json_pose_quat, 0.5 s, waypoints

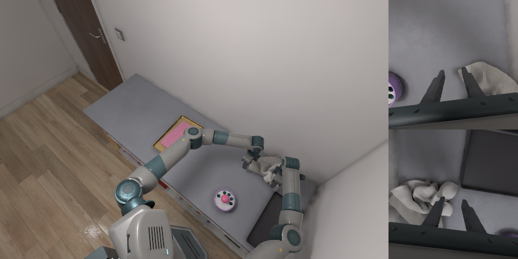R 776 -77 78, 0 0 -100, -97 -25 0, 46. L 732 106 77, 0 0 -100, 99 13 0, 46. Base. Camera 149 -138 1283, 33 45 -83, 80 -61 -1
{"right": {"position": [0.776, -0.077, 0.078], "rotation": [0.002, -0.790, 0.613, -0.001], "gripper": 0.046}, "left": {"position": [0.732, 0.106, 0.077], "rotation": [0.001, -0.659, -0.753, -0.001], "gripper": 0.046}, "base": [0.000, 0.000, 0.000]}

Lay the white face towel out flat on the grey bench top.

{"right": {"position": [0.764, -0.096, 0.057], "rotation": [0.024, -0.758, 0.652, -0.023]}, "left": {"position": [0.767, 0.082, 0.035], "rotation": [-0.020, -0.565, -0.825, -0.030]}}
